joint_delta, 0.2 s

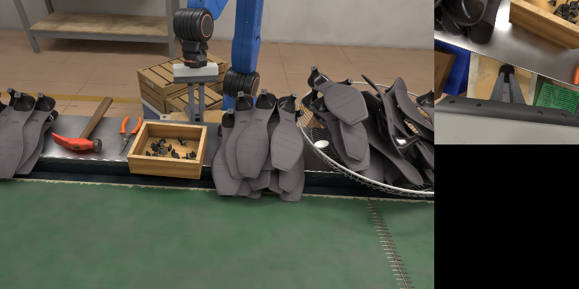R joints 67 -6 122 9 54 -37, 492 -516 86, 19 -13 -97, -57 -82 0, 14. Camera 1079 -984 633, -54 52 -66, 67 74 3

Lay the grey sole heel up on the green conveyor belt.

R500500500500500500486
